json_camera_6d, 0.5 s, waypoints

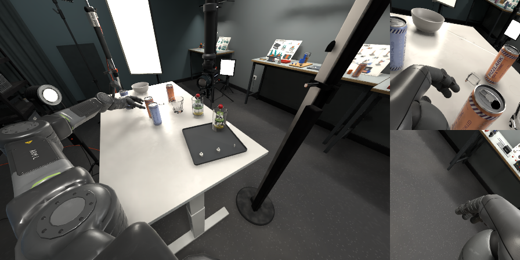R 548 174 5, 4 78 62, 63 -50 59, 96, tips 15 -12 123, 21 106 124, 4 106 125, -13 107 122, -28 104 102. L -321 -155 790, 76 21 62, 43 55 -71, 66, tips 15 -6 124, 24 -87 125, 6 -87 125, -10 -40 65, -21 -39 59. Base. Head 39 36. Camera 462, -4 -78 -62
{"right": {"position": [0.548, 0.174, 0.005], "rotation": [-0.773, -0.371, 0.515, 0.634, -0.503, 0.588], "gripper": 0.096, "thumb": [0.015, -0.012, 0.123], "index": [0.021, 0.106, 0.124], "middle": [0.004, 0.106, 0.125], "ring": [-0.013, 0.107, 0.122], "little": [-0.028, 0.104, 0.102]}, "left": {"position": [-0.321, -0.155, 0.790], "rotation": [0.490, -0.808, -0.328, 0.432, 0.552, -0.714], "gripper": 0.066, "thumb": [0.015, -0.006, 0.124], "index": [0.024, -0.087, 0.125], "middle": [0.006, -0.087, 0.125], "ring": [-0.010, -0.040, 0.065], "little": [-0.021, -0.039, 0.059]}, "base": [0.000, 0.000, 0.000], "head": [0.689, 0.623]}

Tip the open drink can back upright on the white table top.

{"right": {"position": [0.548, 0.174, 0.005], "rotation": [-0.773, -0.372, 0.515, 0.634, -0.502, 0.588], "gripper": 0.096, "thumb": [0.015, -0.012, 0.123], "index": [0.021, 0.106, 0.124], "middle": [0.004, 0.106, 0.125], "ring": [-0.013, 0.107, 0.122], "little": [-0.028, 0.104, 0.102]}, "left": {"position": [-0.339, -0.175, 0.690], "rotation": [0.480, -0.813, -0.331, 0.434, 0.547, -0.715], "gripper": 0.066, "thumb": [0.015, -0.006, 0.124], "index": [0.024, -0.087, 0.125], "middle": [0.006, -0.087, 0.125], "ring": [-0.010, -0.040, 0.065], "little": [-0.021, -0.039, 0.059]}, "base": [0.000, 0.000, 0.000], "head": [0.687, 0.621]}
